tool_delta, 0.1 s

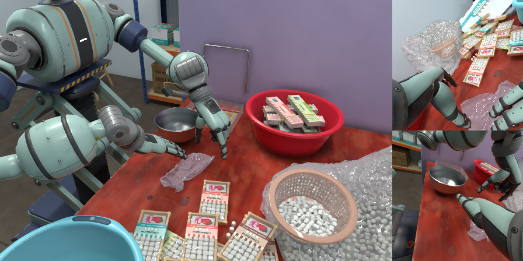R -135 541 643, -18 98 12, 83 8 55, 30, tips 56 104 75, 27 143 97, 5 153 102, -17 145 97. L 39 497 665, -2 100 2, -70 -3 71, 57, tips 15 3 125, 15 -95 126, 7 -43 75, -10 -40 66. Camera 575, 0 55 83, 100 0 0

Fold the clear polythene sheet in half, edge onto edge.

R498507512500500500501t500500500i500500500m500500500r500499500 L501497508496501497486t500489500i500510500m500500500r500500500
